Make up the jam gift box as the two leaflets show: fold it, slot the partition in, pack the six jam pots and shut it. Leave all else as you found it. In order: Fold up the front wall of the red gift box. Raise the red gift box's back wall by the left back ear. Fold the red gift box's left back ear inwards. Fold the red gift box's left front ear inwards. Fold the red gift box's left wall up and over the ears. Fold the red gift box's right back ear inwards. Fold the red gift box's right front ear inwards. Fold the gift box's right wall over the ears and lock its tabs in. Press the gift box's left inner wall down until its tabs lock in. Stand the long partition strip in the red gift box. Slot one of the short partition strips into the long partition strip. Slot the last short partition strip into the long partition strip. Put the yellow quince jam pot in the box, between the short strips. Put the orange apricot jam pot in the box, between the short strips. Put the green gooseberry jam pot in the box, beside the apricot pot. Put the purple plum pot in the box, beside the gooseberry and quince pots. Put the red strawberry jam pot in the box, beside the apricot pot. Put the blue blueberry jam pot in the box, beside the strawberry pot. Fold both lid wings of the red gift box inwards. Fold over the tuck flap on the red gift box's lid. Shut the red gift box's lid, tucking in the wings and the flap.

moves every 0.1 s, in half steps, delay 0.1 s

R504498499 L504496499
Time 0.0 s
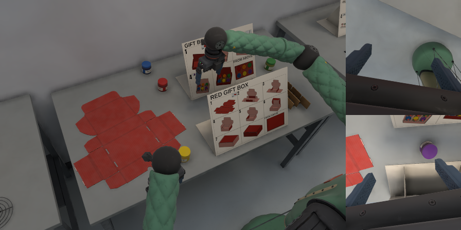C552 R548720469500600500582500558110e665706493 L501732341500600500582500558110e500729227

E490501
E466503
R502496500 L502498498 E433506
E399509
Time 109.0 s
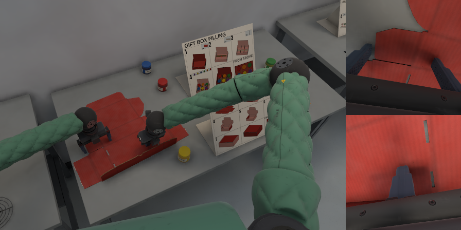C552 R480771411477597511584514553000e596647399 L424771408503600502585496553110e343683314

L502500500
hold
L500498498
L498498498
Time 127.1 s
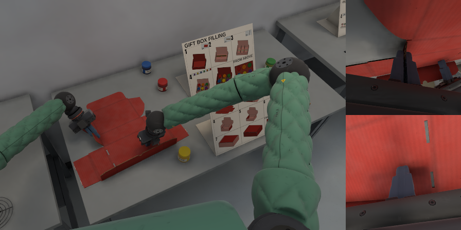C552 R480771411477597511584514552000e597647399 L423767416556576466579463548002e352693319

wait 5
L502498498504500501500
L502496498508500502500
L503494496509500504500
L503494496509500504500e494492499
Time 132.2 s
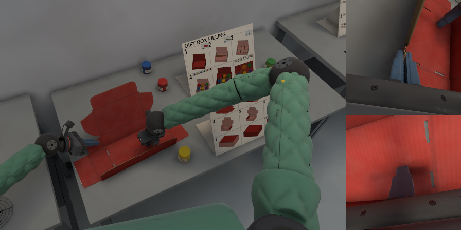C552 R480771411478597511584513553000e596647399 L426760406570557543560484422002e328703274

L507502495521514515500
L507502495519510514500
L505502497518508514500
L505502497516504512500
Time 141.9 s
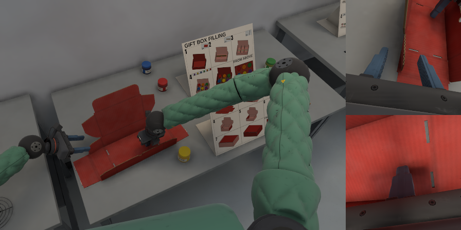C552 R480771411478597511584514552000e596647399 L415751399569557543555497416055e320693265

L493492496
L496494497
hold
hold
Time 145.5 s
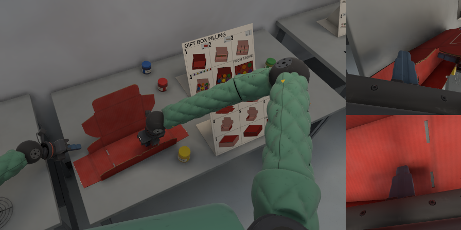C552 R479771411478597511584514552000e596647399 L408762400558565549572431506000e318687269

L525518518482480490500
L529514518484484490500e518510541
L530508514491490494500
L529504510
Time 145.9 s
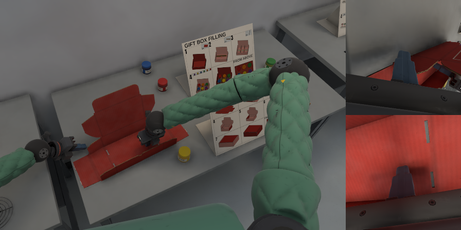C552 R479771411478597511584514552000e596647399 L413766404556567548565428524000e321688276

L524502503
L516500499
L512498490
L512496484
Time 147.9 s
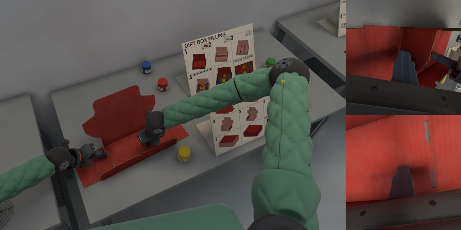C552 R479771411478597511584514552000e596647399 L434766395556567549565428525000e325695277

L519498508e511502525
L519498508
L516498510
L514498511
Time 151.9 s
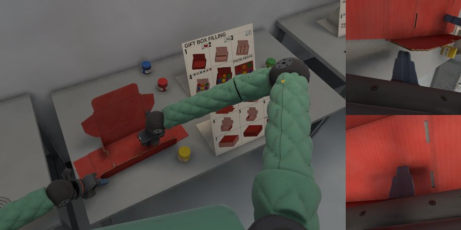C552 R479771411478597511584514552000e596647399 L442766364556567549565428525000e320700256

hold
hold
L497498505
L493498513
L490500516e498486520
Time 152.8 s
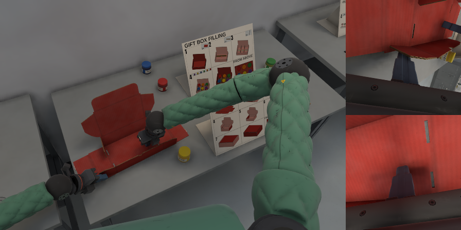C552 R479771411478597511584514552000e596647399 L439766369556567549565428525000e320697259

L493498523
L497498526
L499498526
L501498527
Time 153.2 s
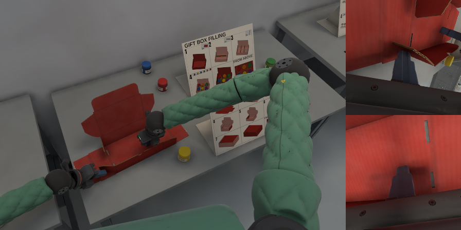C552 R479771411478597511584514552000e596647399 L438766374556567548565428525000e320696263

L502498527
L507498526
L513498525
L517498526
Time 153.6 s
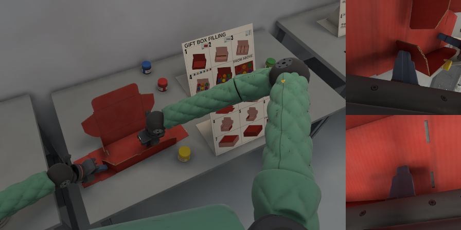C552 R479771411478597511584514552000e596647399 L438766380556567548565428525000e322697268

L519498525
L520498521
L517498516e512502529
L518498512
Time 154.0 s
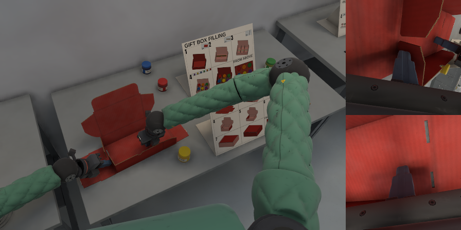C552 R479771411477597511584514552000e596647399 L442766385556567548565428525000e325699273

L516498510
L514498509
L513498507
L513498505
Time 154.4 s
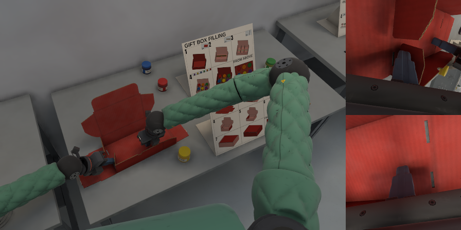C552 R479771411477597511584514552000e596647399 L445766387556567548565428525000e327700276

L511498504
L510500502
L508500500
hold
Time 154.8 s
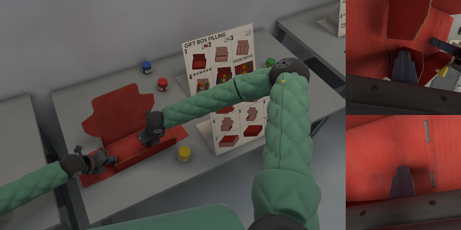C552 R479771411477597511584514552000e596647399 L447766388556567549565428525000e328701277

hold
hold
L497498495
L489498492
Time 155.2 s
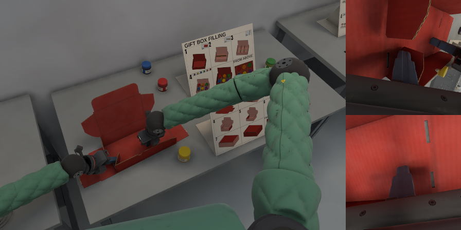C552 R479771411477597511584514552000e596647399 L447766388556567549565428525000e328701276

L482498488
L476498487498500500514
L469496483496500501506
L461492480492500500509
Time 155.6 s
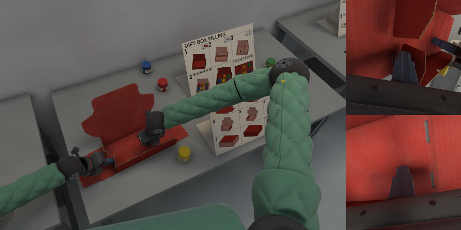C552 R479771411477597511584514552000e596647399 L443765386556567548564428526000e324698273

L456484476484500499500
L450478473478500497513e472444496
L449476473478500497500
L446476474482500500512
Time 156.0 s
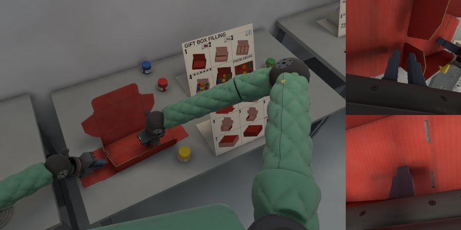C552 R479771411477597511584514552000e596647399 L433762380557572540564431535016e318688269

L448478475489500502500
L448482475496500501511
L448484475498500502500
L450484475498500502508e482472468
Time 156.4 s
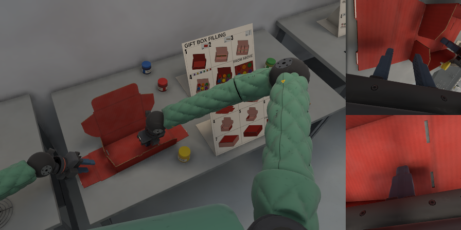C552 R479771411478597511584514552000e596647399 L421758375556575535564434539039e313681260

L456484476
L460486477500500502505
L467490481
L475490484500500502503
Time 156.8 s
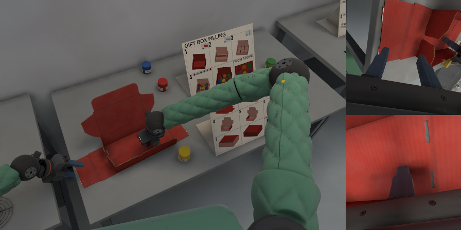C552 R479771411478597511584514552000e596647399 L411755370555576534565435540052e310676252

L482492490
L489494496
L495496497
hold
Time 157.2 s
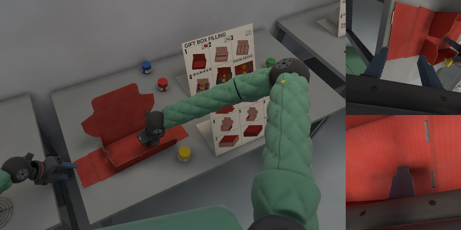C552 R479771411478597511584514552000e596647399 L407754368555576534565435540055e309675250

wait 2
R504530493
R504522493
R504518493 L502496500500500502500
R504514493 L502496498
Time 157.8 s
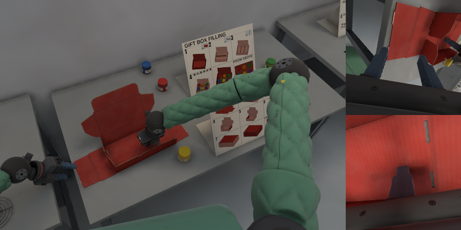C552 R479771411478597511584514552000e597647399 L407754368555576534565435540055e309675249

R504512491
R500512490
R498512489
R495512487
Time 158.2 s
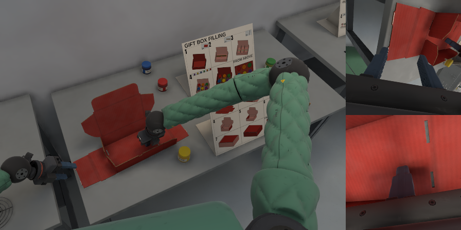C552 R479771411478597511584513552000e596647399 L407754368554577534565436540055e309675249

R491512486
R487512485
R485512485
R485512485
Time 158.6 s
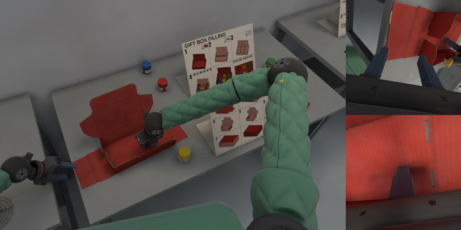C552 R477771409478597511584513552000e594648399 L407754368554577534565436540055e309675249

R486512487
R488514487
R490514488
R492512490
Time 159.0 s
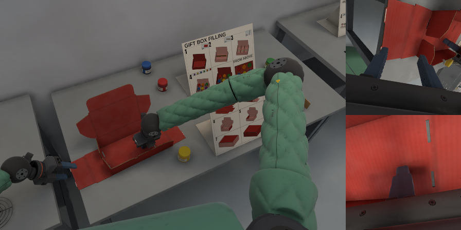C552 R475771407478597510584513552000e592648400 L407754368554577534565436540055e309675249

hold
hold
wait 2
R499514494
R499520494
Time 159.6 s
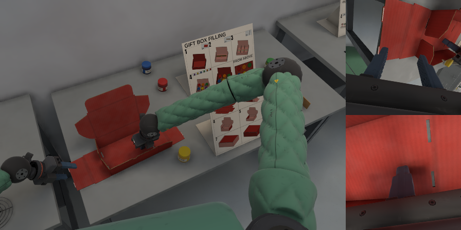C552 R474771407478597510584513552000e592649400 L407754368554577534565436540055e309675249

R499524496
R499526496
R499528496
hold
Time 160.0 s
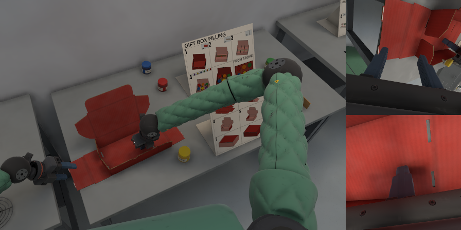C552 R474771407478597511584513552000e592649400 L407754368554577534565436540055e309675249

hold
hold
L505500505498502502507
L508504510497502504520
L513508515497502505500
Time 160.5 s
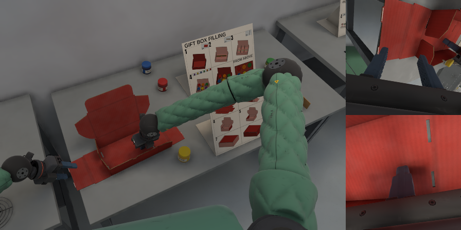C552 R474771407478597510584513552000e592649400 L407755369554578533566437540065e310675252

L515512517496502507535
L514518521494502511500
L514528521491502512514
L513534515494502511500
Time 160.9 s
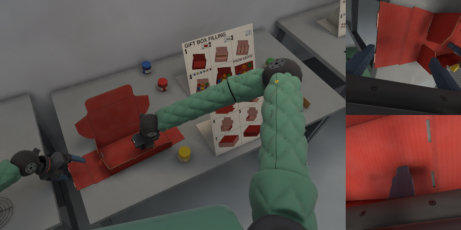C552 R474771407478597510584513552000e592649400 L410759373549583528571444542109e312678260

L511536508496502507500e515512538
L511528506
L513518507500500502500
L513510505
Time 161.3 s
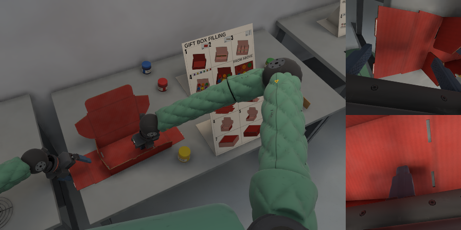C552 R474771407478597510584513552000e592649400 L412766375546585526573447542109e315680266

L513502505
L509498504
L504498501
hold
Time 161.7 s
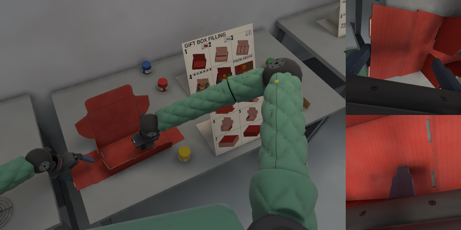C552 R474771407478597510584513552000e592649400 L414767376546585526574447542110e315681267

hold
L502496498
L504494499
L502486500503500496500
L502478500504500493500
L504472501504500493500
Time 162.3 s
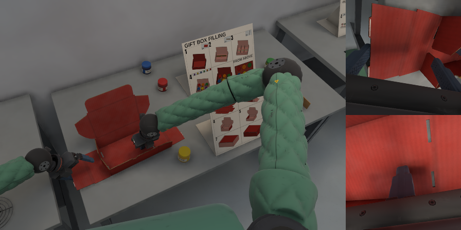C552 R474771407478597510584513552000e592649400 L414765376547584527573445542109e315680266

L506468501504500493500
L507464504506500491500
L507464504506500491495
L509462504506500491500
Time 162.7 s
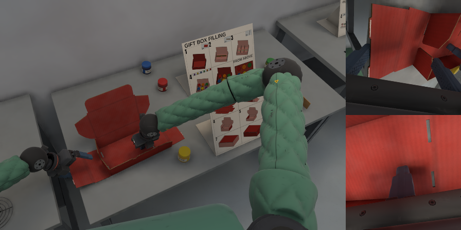C552 R474771407478597510584513552000e592649400 L415758377552580530569440540110e314679263

L511462504504500493490
L509466504503500496500
L509468504502500498484e500490510
L511470504
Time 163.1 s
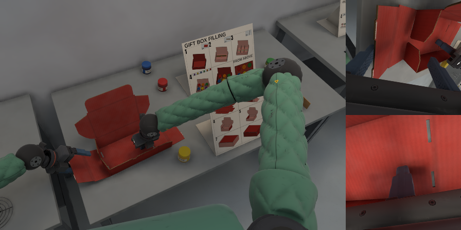C552 R474771407478597510584513552000e592649400 L416751378555577532567436539086e313677262

L513472505500500500485
L515476505
L517476508500500500485
L517480508
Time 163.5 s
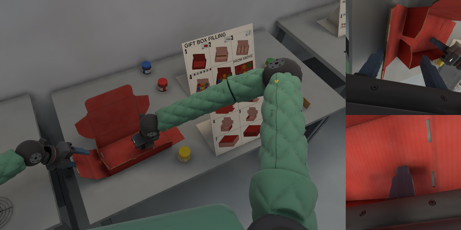C552 R474771407478597510584513552000e592649400 L419746379555577532567436538055e313676265

L517482508500500500488
L518484510
L522484511500500500490
L524484511
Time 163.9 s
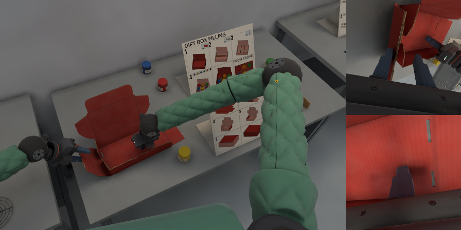C552 R474771407478597510584513552000e592649400 L422742381555577532567436539029e314676268

L526486514500500500494
L527488516e511502533
L527490518
L531490519
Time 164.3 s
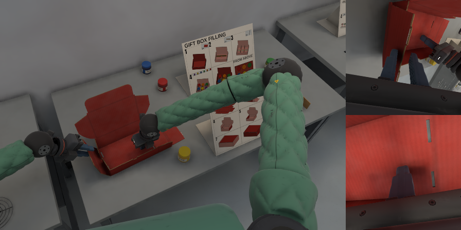C552 R474771407478597510584513552000e592649400 L428740384555577532567436539022e316676274

L533492517
L536494516
L536496516500500500503
L533500517500502502500e520504543
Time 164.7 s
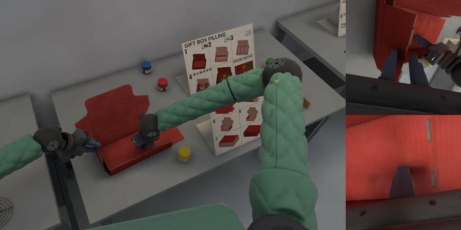C552 R474771407478597510584513552000e592649400 L434739388555577532567436539022e319678281

L529504516497500505500
L518504510497500505494
hold
L500498498
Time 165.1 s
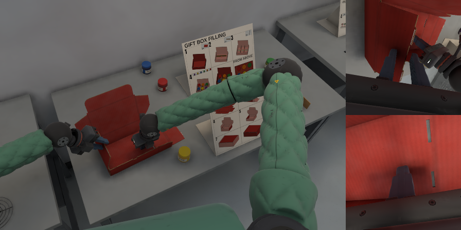C552 R474771407478597510584514552000e592649400 L439740391553579530569439540019e322677286

hold
hold
hold
L511504504500500502500
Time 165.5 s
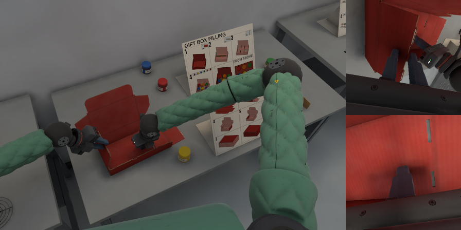C552 R474771407478597510584514552000e592649400 L439739391553579530569439539020e322677287

L521508508497500505500
L524514511494500509500
L524516511494500511500
L523518509493500513500
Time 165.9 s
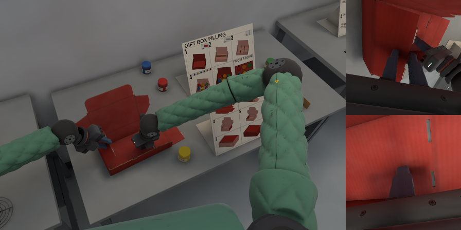C552 R474771407478597510584514552000e592649400 L443742393548583527572444541020e326678293

L519520508493500513500
L515522505491500514500
L511522504491500514500
L511524504490500516500
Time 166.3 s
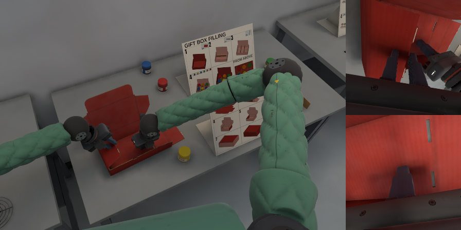C552 R474771407478597510584514552000e592649400 L447747395539589522577455544019e331678302

L507524504490500516500
L506524501490500516500e530492543
L504522501490500516500
L502520500493500515500
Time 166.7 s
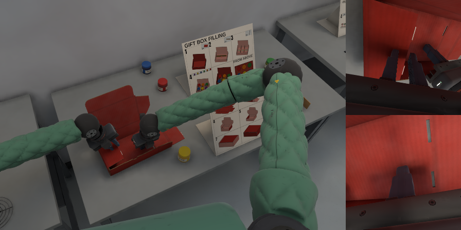C552 R474771407478597510584514552000e592649400 L448752396528595515582468547019e336676310

L500516498494500511500
L500514498494500507500
L500512498497500505500
hold
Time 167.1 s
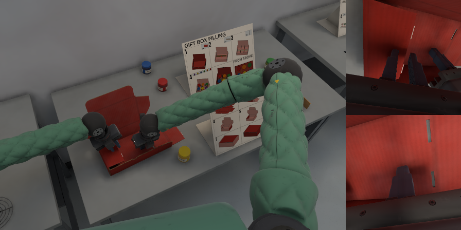C552 R474771407478597510584514552000e592649400 L448754396521597512584476549020e339675314

hold
hold
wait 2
L500494498501500496500
L500488498503500495500
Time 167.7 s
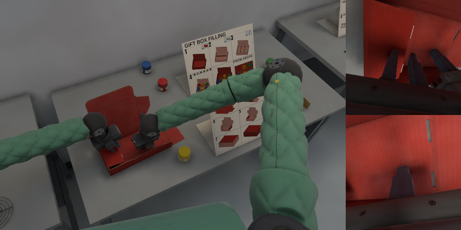C552 R474771407478597510584514552000e592649400 L448755396521597512584476549020e339675314

L500480498504500493500
L498472498506500489504
L496464497507500487500
L493460494509500486500
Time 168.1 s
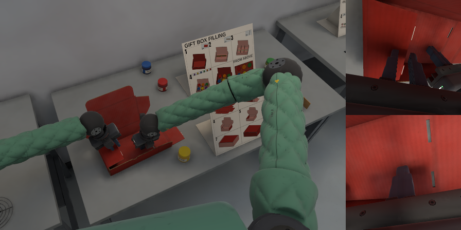C552 R474771407478597510584514552000e592649400 L448750396527595515582470548024e335675310

L488454491510500482500e471494463
L482452488510500482510
L478448487512500482500
L475452484510500482517
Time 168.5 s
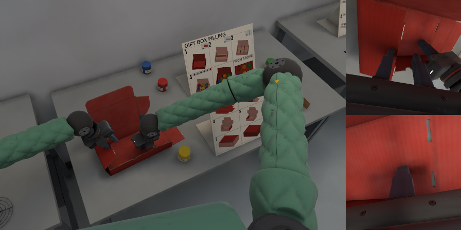C552 R474771407478597510584514552000e592649400 L445740394538590522578456545034e328673300

L471454484510500482500
L469460481510500482524
L463474480510500482500
L458490475510500482531
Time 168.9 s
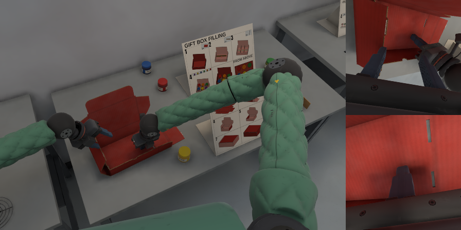C552 R474771407478597510584514552000e592649400 L438731390549582528571443541075e320673286

L458504475510500482500e474510431
L462514476510500484511
L475524484506500489500
L488532491504500493500
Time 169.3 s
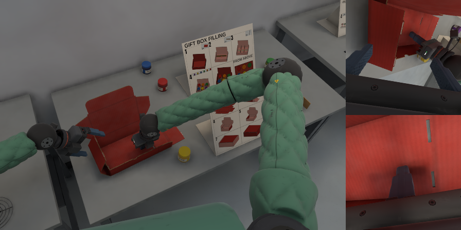C552 R474771407478597510584514552000e592649400 L430733385559573534563432537106e315675272

L496530497
L498528498502500498503
L500520500
L502516498
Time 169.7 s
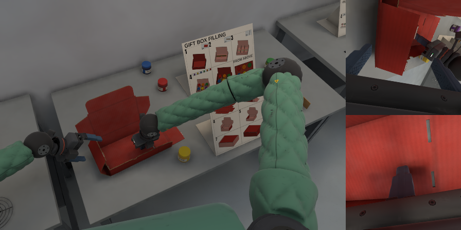C552 R474771407478597510584514552000e591649400 L428739385561571535562430536109e316679270

hold
hold
hold
L502508500
